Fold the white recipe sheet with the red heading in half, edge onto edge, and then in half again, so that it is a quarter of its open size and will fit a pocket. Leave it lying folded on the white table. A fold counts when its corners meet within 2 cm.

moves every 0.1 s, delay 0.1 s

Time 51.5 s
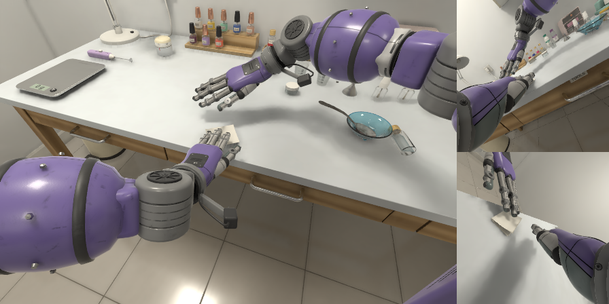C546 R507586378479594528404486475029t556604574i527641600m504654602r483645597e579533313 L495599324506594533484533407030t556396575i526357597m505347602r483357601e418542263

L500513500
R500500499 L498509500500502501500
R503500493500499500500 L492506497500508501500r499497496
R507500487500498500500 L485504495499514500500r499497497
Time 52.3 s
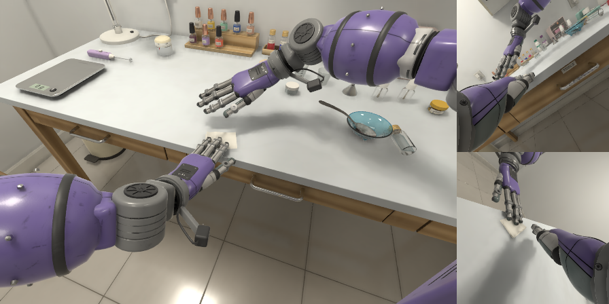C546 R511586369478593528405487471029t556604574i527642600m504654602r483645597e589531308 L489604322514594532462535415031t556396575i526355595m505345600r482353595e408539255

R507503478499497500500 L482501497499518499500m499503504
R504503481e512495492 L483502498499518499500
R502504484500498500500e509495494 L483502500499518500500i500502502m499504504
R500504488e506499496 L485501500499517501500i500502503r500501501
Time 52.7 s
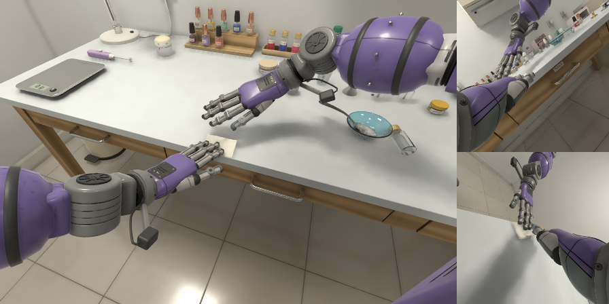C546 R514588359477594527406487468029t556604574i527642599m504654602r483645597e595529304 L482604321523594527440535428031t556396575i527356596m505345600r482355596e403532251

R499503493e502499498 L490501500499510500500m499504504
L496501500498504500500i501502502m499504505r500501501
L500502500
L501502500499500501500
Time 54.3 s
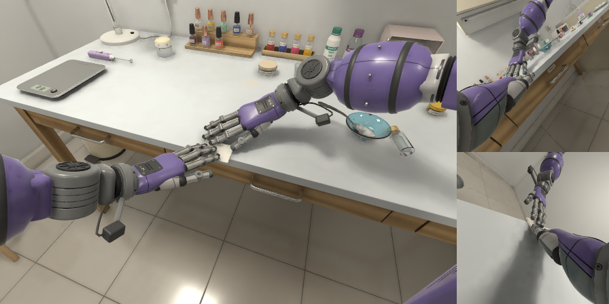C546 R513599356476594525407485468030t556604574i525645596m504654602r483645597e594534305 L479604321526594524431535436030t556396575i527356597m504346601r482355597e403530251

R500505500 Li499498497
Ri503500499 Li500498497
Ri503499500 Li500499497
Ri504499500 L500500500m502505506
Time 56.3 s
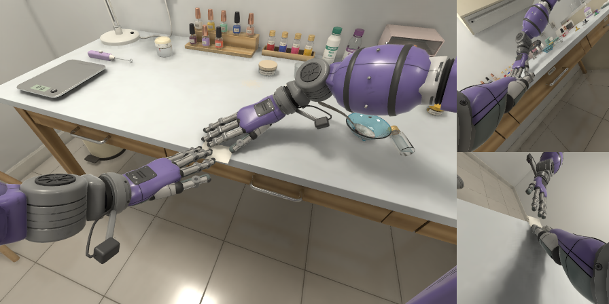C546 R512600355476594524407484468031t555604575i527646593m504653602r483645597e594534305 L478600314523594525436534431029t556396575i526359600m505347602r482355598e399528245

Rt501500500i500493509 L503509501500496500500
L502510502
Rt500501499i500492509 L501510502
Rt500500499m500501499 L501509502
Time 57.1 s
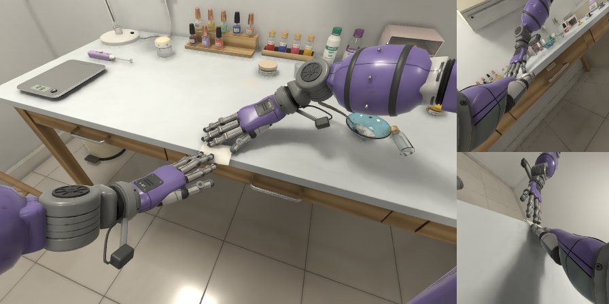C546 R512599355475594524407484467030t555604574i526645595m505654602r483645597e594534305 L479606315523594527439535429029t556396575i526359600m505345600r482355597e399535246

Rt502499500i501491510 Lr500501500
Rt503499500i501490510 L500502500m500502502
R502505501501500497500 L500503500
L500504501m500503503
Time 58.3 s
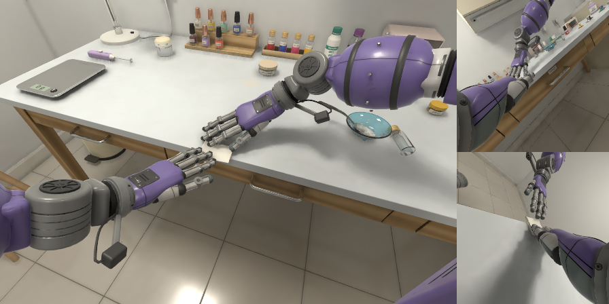C546 R513597356480594527406490466030t556604574i527644595m505654602r483645597e594531305 L479600313523594527439535429028t556396575i526359600m505349605r482355597e399529245

R506506512i501488512 L497490490500496500500
R507506514 L498493492500496500500
R507506515i501487513 L498496494500496500500
R506506515 L498498496
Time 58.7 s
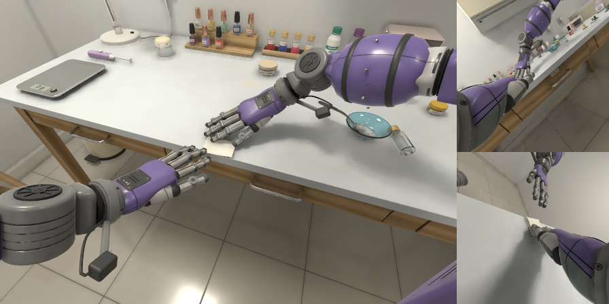C546 R515597361480594526406490466030t556604574i527644596m505654602r483645597e591532307 L477595308521594528444535424028t556396575i526359600m505347602r482355597e396526240

R506506514i500487513
R505506511
R504507507
hold
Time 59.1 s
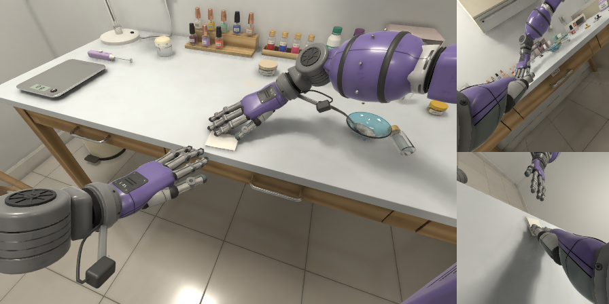C546 R516597365480594526406489466030t556604574i527644597m505654602r483645597e589533308 L477594307520594528445535424028t556396575i526359600m505347602r482355597e395526240

hold
hold
Ri500487513
hold
Ri500486513
L500501501
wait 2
R503502502i501487512
R503497503
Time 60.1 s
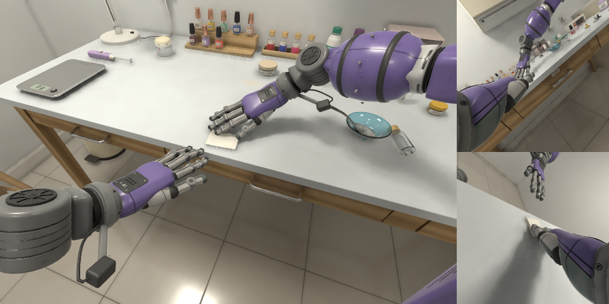C546 R516597365479594526407489466029t556604574i526643597m505654602r483645597e589533308 L477594307520594528445535424028t556396575i526359600m505347602r482355597e395527240

R502492502
R501488501i501492507
R500482501i501496503
R498479503i500503497
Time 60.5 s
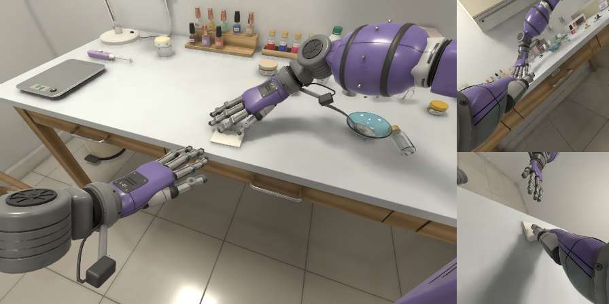C546 R517592366482595527406492467024t556604574i527632608m505654602r483645597e590530307 L477595307520594528445535424028t556396575i526359600m505347602r482355597e395526240

R493484510500502503500i500510491
R486492519499504506500i500510491
R478498526499505505500i500507493
R474500528500505502500
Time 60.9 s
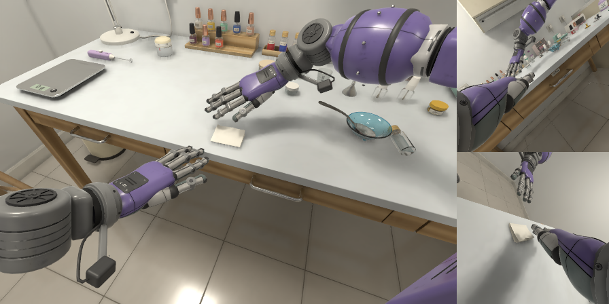C546 R512586372478594527405487470029t556604574i527642599m505654602r483645597e584530311 L477594307520594528445535424028t556396575i526359600m505347602r482355597e395526240

R484501517501504500500
R494500507501502500500
hold
R500500500
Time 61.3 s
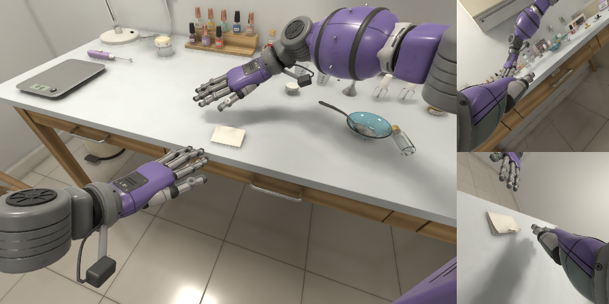C546 R507587378479594528404486475029t556604574i527643597m505654602r483645597e578530314 L477594307520594528445535424028t556396575i526359600m505347602r482355597e395526240

R501499500 L499498499499499500500
R506488502 L498488493499497500500
R510476504500501500500 L496478486500494500500
R513470505500502500500 L494473482500492500500
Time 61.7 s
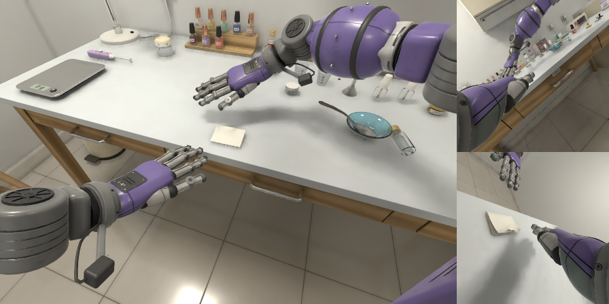C546 R508583378479593529404486475029t556604574i527643597m505654602r483645597e579528313 L476591305520594528448534422028t556396575i526359600m505347602r482355597e394523237

R513471506500502500500 L494474482500492500500e495482485
R509480505 L495481487500494500500
R505488503 L496488492
R502494502 L498495496500499500500
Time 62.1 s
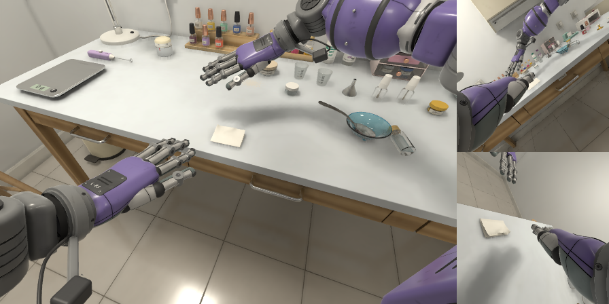C546 R513573381479593529404486477029t556604574i527643597m505654602r483645597e581524312 L473581299517594530456535417028t556396575i526359600m505347602r482355597e392518231

hold
L500500500
hold
hold
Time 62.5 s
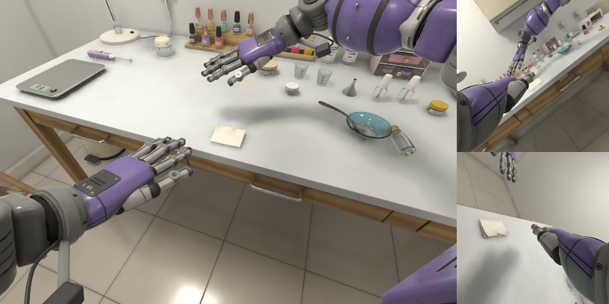C546 R513572381479593529404486477029t556604574i527643597m505654602r483645597e581524312 L473581298517594530456535417028t556396575i526359600m505347602r482355597e392517231

hold
hold
hold
hold
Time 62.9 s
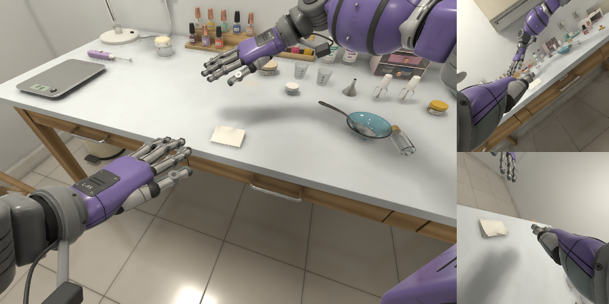C546 R513572381480593529404486477029t556604574i527643597m505654602r483645597e581524312 L473581298517594530456535417028t556396575i526359600m505347602r482355597e392517231

hold
hold
hold
hold
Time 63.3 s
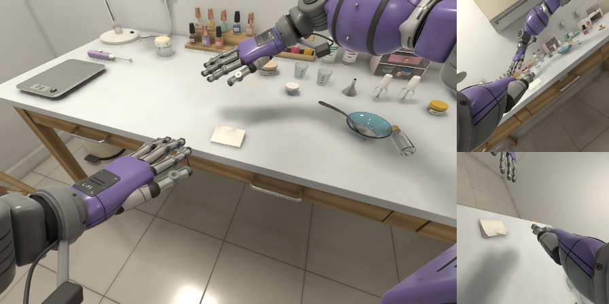C546 R513572381480593529404486477029t556604574i527643597m505654602r483645597e581524312 L473581298517594530456535417028t556396575i526359600m505347602r482355597e392517231

done
